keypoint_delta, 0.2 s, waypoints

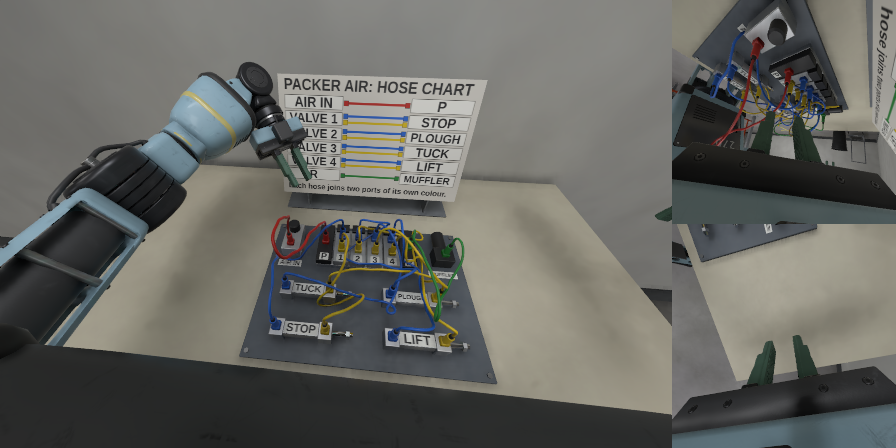R 554 276 236, -17 98 1, 9 1 100, 26. L -81 323 408, 46 69 -55, 77 0 64, 25. Base. Head 5 50. Camera 523, 0 76 64, 100 0 0

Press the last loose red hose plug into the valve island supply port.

R500500500 L488500495 B505490500
